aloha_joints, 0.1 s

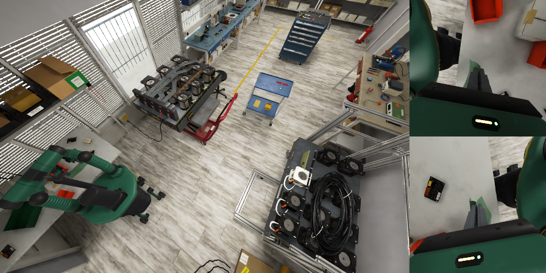R joints 36 3 57 101 -2 79 -69, 390 -82 1061, -3 0 -100, -100 0 3, 4. L joints 18 3 41 100 -2 79 -67, 390 68 1061, -3 0 -100, 100 0 -3, 5. Torso joints 548. Base. Camera -977 -395 2426, 27 -40 -88, -85 -53 -2
[0.313, 0.059, 0.710, 1.744, -0.027, 1.376, -1.172, 0.04, 0.637, 0.053, 1.001, 1.764, -0.031, 1.374, -1.197, 0.03, 0.548, 0.000, 0.000, 0.000]

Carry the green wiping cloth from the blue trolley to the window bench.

[0.322, 0.045, 0.700, 1.864, 0.014, 1.342, -1.200, 0.03, 0.619, 0.060, 1.004, 1.868, -0.006, 1.342, -1.178, 0.03, 0.547, 0.000, 0.000, 0.000]
